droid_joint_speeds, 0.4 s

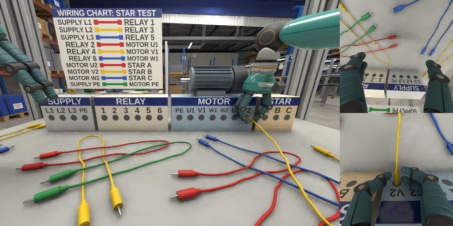R joints 84 60 -58 80 81 -89 -55, 596 -275 61, 12 0 -99, -3 100 -1, 20, tips 0 -19 145, 12 18 146, -12 18 146. L joints 77 91 -43 123 95 -90 -36, 429 309 159, 20 0 -98, -1 100 -1, 126, tips 0 75 145, 12 -74 147, -12 -74 147. Torso joints 451. Base. Head 0 15. Camera 199 0 183, 97 0 -26, 0 -100 0

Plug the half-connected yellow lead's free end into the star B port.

[0.04, 0.04, 0.03, 0.05, 0.04, -0.07, 0.02, 0.84, 0.000, 0.003, -0.001, 0.000, -0.002, 0.001, 0.000, -0.002, 0.000, 0.00, 0.00, 0.00, 0.00, 0.00, 0.00, 0.00, 0.00, 0.000, 0.000, 0.000, 0.000, 0.000, 0.000, 0.000, 0.000, 0.000, 0.000, 0.000, 0.000, 0.000, 0.00, 0.00]
